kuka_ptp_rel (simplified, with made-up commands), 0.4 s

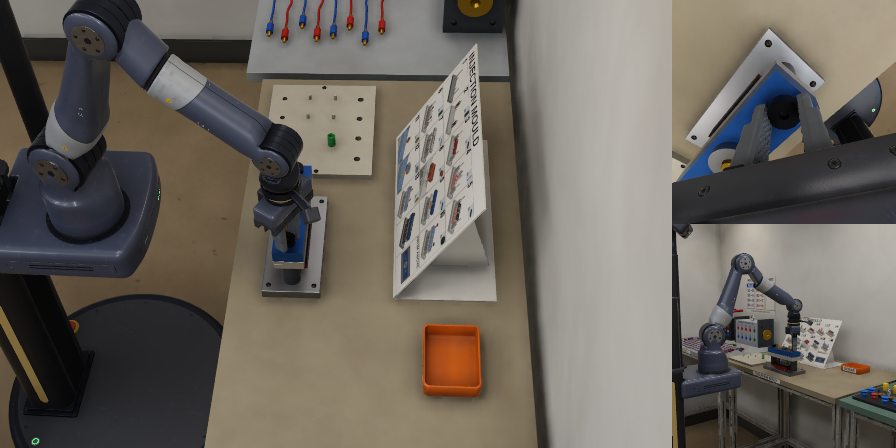R joints 15 30 92 0 58 -164, 471 -108 140, 0 -1 -100, -51 -86 0, 27. Torso joints 539. Base. Camera 698 -1220 1523, -8 64 -77, 100 8 -4

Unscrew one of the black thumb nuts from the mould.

PTP_REL {A1 0.06, A2 0.08, A3 -0.02, A4 -0.01, A5 -0.04, A6 1.71}
GRIP(41.9)
